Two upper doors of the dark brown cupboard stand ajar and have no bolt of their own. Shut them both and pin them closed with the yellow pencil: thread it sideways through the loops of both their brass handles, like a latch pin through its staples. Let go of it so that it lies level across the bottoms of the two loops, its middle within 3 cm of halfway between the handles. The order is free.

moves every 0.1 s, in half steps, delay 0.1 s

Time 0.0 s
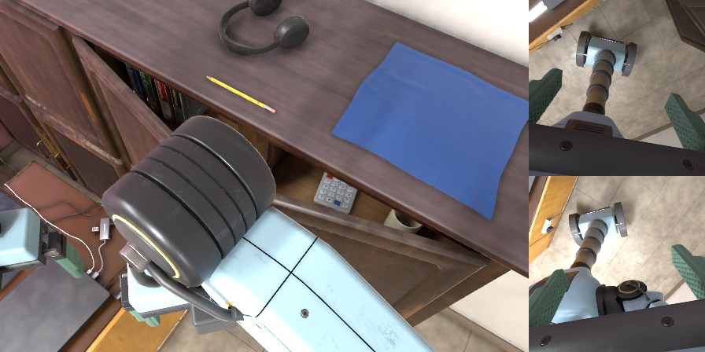C559 R493605274499600500598501521110e541588232 L433629286500600500598500521110e375603250

hold
R497510508500502500500
R495524521503508501500
R491542539505514502500
R487558554505518502500e509514531
R483570563505520502500e509520545
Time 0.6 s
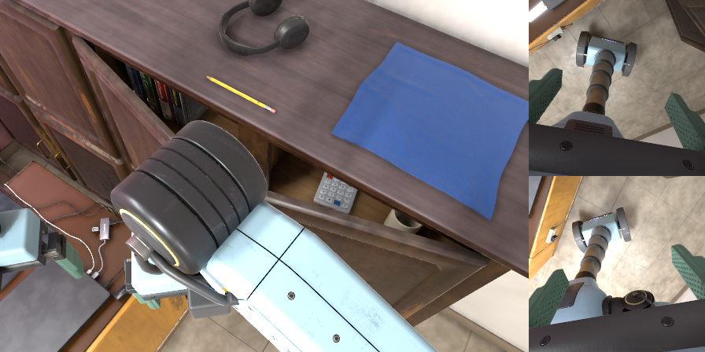C559 R491614281499600503599501511110e542590236 L433629286500600500598500521110e375603250

R481576568508522503500e506518542
R482576570509522504500e506522546
R482576570509522504500e503524550
R482576570508524503500e501528554
R482576570508524503500e499534559
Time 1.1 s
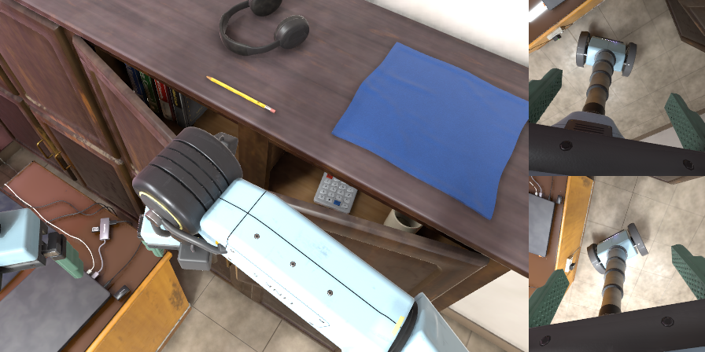C559 R485635301498599510599503490110e543596250 L433629286500600500598500521110e375603250

R480576571509522504500e499536559
R481578568509522504500e494538559
R481576568508524503500e486530552
R482576570508524503500e482532552
R482576570508522503500e481536550
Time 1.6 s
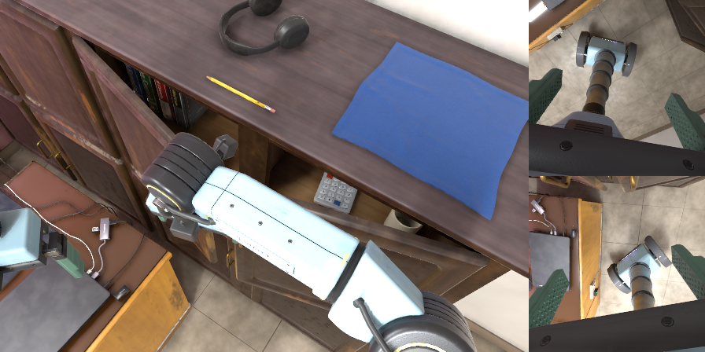C559 R480656320498598518594507468110e540605266 L433629286500600500598500521110e374603250

R481578568508522503500e477534548
R482576570511524503500e475540549
R482576570511524503500e470540547
R492570567508520503500e471534540
R504558565507514501500
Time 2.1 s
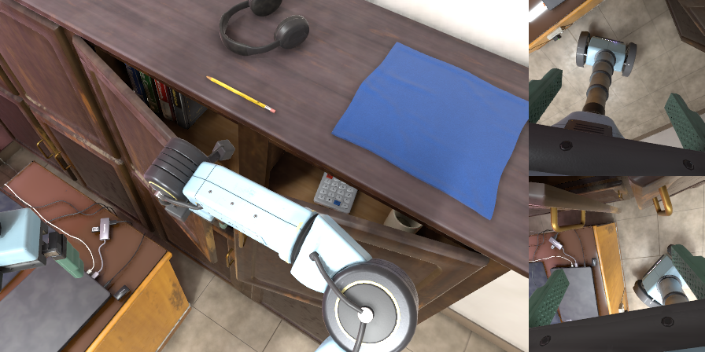C559 R476677339500597525585513449110e532616279 L433629286500600500598500521110e375603249

R519544562510508497500
R531530561514504493500
R538516561519504488500
R540504560526504485500
R541502562529504483500e494506505
